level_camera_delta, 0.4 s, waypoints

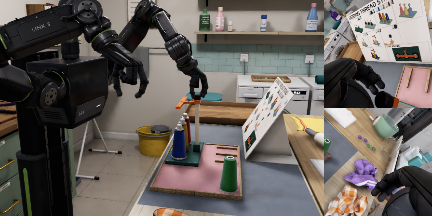R -78 155 752, -2 100 -7, 97 0 -25, 34, tips 13 16 104, 20 63 106, 5 63 105, -8 34 55, -18 33 50. L 132 250 1170, -1 100 -1, -77 -1 -64, 30, tips 12 -18 104, 20 -61 105, 5 -61 105, -8 -33 56, -18 -32 50. Base. Camera 500, 0 25 97, 100 0 0

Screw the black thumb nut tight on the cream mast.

R502500502500500500500t500500500i499500499m500500500r500500500l500500499 L500500502501518500474t501484497i499509498m500510498r500500498l500500498 B500500499
